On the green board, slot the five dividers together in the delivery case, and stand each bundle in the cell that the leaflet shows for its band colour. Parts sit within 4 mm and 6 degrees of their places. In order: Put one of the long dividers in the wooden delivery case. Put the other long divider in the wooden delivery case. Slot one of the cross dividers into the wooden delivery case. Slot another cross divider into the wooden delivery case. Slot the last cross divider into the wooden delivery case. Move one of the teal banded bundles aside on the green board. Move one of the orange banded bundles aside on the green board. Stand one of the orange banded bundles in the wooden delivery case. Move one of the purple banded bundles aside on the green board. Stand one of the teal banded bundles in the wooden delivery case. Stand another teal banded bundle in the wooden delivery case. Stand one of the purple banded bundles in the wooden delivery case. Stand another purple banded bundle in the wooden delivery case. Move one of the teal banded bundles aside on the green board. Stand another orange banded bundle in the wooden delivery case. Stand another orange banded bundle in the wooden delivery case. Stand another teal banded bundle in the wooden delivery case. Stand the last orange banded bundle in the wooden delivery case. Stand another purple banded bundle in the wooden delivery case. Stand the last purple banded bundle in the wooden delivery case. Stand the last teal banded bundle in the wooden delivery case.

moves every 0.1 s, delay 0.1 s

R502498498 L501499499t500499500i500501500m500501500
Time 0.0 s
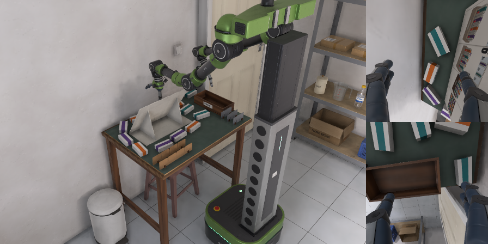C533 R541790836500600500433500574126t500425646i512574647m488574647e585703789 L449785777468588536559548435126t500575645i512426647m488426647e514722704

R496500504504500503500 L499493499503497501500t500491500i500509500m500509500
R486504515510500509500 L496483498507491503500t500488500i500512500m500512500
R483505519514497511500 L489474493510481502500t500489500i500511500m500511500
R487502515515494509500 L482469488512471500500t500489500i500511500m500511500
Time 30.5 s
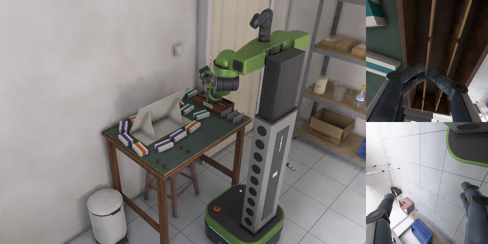C533 R677901705555575464438566543126t500425646i512574647m488574647e659789718 L554817816502598482572511569000t500506644i512492646m488492646e549759728

Lt500484492i500516492m500516493
Lt500494498i500506498m500506498
Lt500501500i500499500m500499500
Lt500501500i500499500m500499500
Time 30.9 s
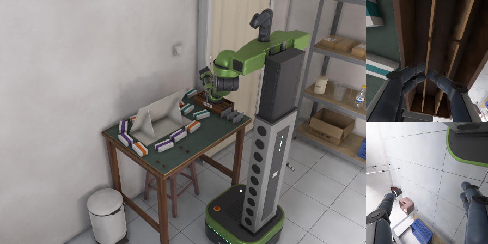C533 R677901705555575464438566543126t500425646i512574647m488574647e659789718 L554818816502598483572511569000t500507645i512491646m488490646e549759727

Lt500499499i500501499m500501499
Lt500500499i500500499m500500499
Lt500502499i500498499m500498499
hold
Lt500502500i500498500m500498500
Lt500502501i500500501m500500501
Lt500503501i500500501m500500501
Lt500503501i500500501
hold
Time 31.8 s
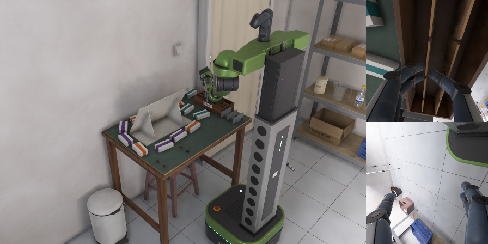C533 R677901705555575464438566543126t500425646i512574647m488574647e659789718 L554818816502598483572511569007t500512645i512488647m488488646e549760727

hold
L500494498
L499487498m500499500
L499480498
L499475498501501501500t500505501i500495500m500495500
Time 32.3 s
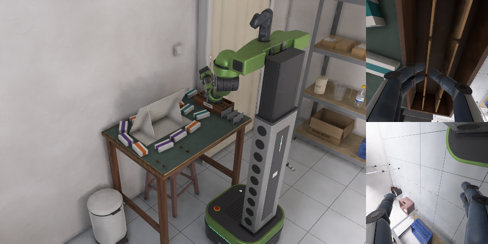C533 R677901705555575464438566543126t500425646i512574647m488574647e659789718 L554815816502598483572511569008t500513645i512488647m488488646e549760727

L501475498504505503500t500508501i500492500m500492500
L502477497508510506500m500493500
L504482494512519511500t500505500
L505486492515526515500
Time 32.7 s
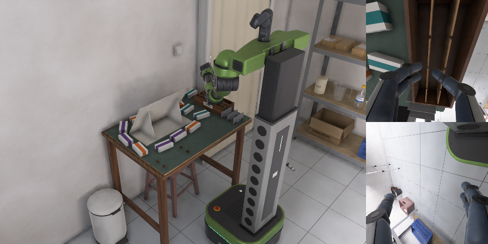C533 R677901705555575464438566543126t500425646i512574647m488574647e659789718 L554807815495599490578510562022t500520646i512481647m488481646e551763725

L508491489516532518500
L509494487515536520500
L510496485514537521500
L511497484513538521500
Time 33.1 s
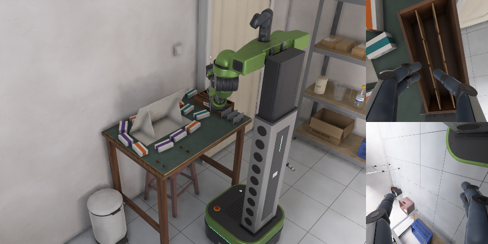C533 R677901705555575464438566543126t500425646i512574647m488574647e659789718 L556805813474596514593520532024t500521646i512480647m488480647e556771716

L511499483511539521500
L511500483510539522500
L511500482508540522500
L511500482508540522500
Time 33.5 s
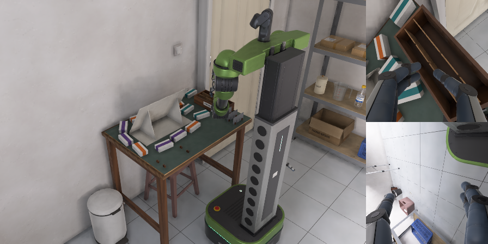C533 R677901705555575464438566543126t500425646i512574647m488574647e659789718 L560805808464585539591541494024t500521646i512480647m488480647e559778706

L512500481506540521500
L512501480506540521500
L513501480504540520500
L513501480504541520500
